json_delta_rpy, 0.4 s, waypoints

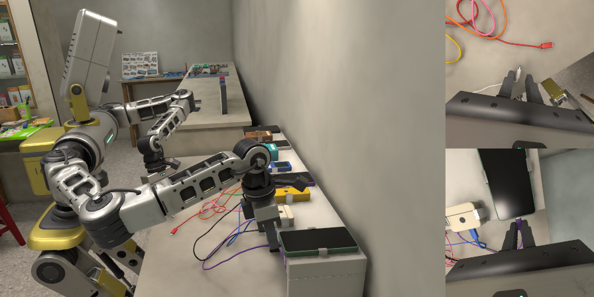R 532 -412 155, 20 -1 -98, -5 -100 0, 11. L 267 -32 50, 18 -19 -97, -73 -68 0, 25. Base. Camera 393 -988 610, 7 93 -37, 99 -10 -6

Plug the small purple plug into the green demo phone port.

{"right": {"position": {"x": 7.5, "y": -0.5, "z": -0.1}, "rotation": {"roll": 0.0, "pitch": -0.9, "yaw": 0.0}, "grip": 0.00}, "left": {"position": {"x": 0.7, "y": -0.1, "z": -0.3}, "rotation": {"roll": 0.0, "pitch": 0.1, "yaw": 0.0}}, "base": {"forward": 0.1, "left": 0.0, "turn_left": 0.0}}
